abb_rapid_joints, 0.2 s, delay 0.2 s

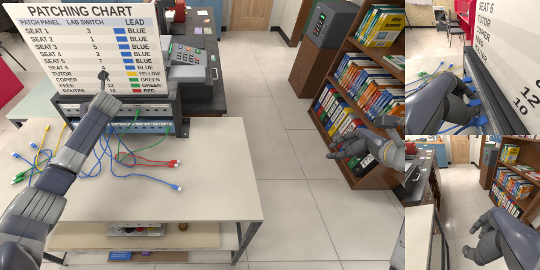R joints 77 35 -40 113 47 -90 32, 458 -371 1058, 28 45 -85, 85 -53 0, 15, tips 15 25 124, 15 68 125, 6 43 74, -10 40 66, -22 39 59. L joints 34 56 -54 63 -4 -76 120, 700 393 995, 65 1 -76, 1 -100 0, 1, tips 16 -37 124, 16 -60 126, 7 -45 63, -10 -42 56, -22 -42 51. Torso joints 633. Base. Head 0 47. Camera 114 0 1494, 68 0 -73, 0 -100 0
T_ROB_R: MoveAbsJ [76.5,34.6,-40.2,113.2,47.0,-90.5,32.3], vmax, fine, tool0;
T_ROB_R: g_MoveTo 15.1;
T_ROB_R: Set_thumb [15.4,25.4,124.4];
T_ROB_R: Set_index [15.3,67.9,125.5];
T_ROB_R: Set_middle [6.1,43.0,73.9];
T_ROB_R: Set_ring [-9.8,40.2,65.8];
T_ROB_R: Set_little [-21.5,39.1,59.2];
T_ROB_L: MoveAbsJ [34.0,56.1,-54.4,63.1,-3.8,-76.1,119.6], vmax, fine, tool0;
T_ROB_L: g_MoveTo 1.0;
T_ROB_L: Set_thumb [15.5,-36.7,123.9];
T_ROB_L: Set_index [16.1,-60.3,125.6];
T_ROB_L: Set_middle [6.7,-45.2,63.0];
T_ROB_L: Set_ring [-10.0,-42.2,56.2];
T_ROB_L: Set_little [-21.8,-41.6,50.8];
Set_torso [633.3];
Set_base [0.0,0.0,0.0];
Set_head [0.0,47.0];

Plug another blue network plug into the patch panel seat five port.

T_ROB_R: Set_thumb [15.5,25.3,124.4];
T_ROB_R: Set_index [15.1,67.2,125.1];
T_ROB_R: Set_middle [6.1,43.1,74.0];
T_ROB_R: Set_ring [-9.8,40.1,65.8];
T_ROB_R: Set_little [-21.3,39.2,59.2];
T_ROB_L: MoveAbsJ [34.0,56.0,-54.4,63.3,-3.8,-76.1,119.5], vmax, fine, tool0;
T_ROB_L: g_MoveTo 10.8;
T_ROB_L: Set_thumb [15.4,-28.2,123.9];
T_ROB_L: Set_index [15.9,-67.5,125.7];
T_ROB_L: Set_middle [6.7,-45.2,65.0];
T_ROB_L: Set_ring [-10.0,-41.2,58.2];
T_ROB_L: Set_little [-21.3,-41.4,51.0];
Set_base [-0.1,0.0,0.0];
Set_head [-0.2,46.9];
